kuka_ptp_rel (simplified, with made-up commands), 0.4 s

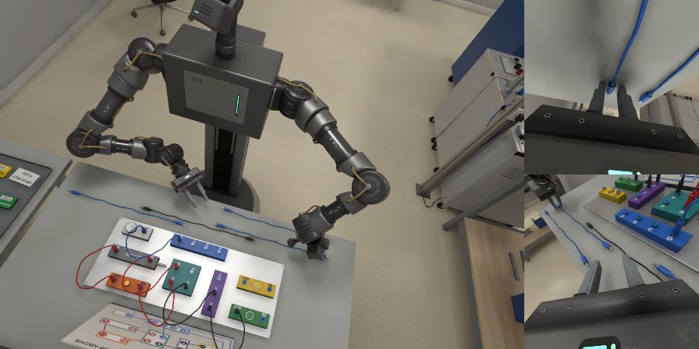R joints 47 29 -114 131 34 -51 -147, 350 23 892, 48 72 -50, 83 -55 0, 38. L joints 92 51 -136 108 -74 -28 -118, 394 533 837, -1 50 -86, -100 -1 0, 22. Torso joints 776. Base. Camera 885 224 1986, -56 0 -83, -24 96 16

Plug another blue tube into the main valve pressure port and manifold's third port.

L: PTP_REL {A1 -0.04, A2 -0.11, A3 0.02, A4 -0.04, A5 -0.02, A6 0.05, A7 0.06}
L: GRIP(0.0)
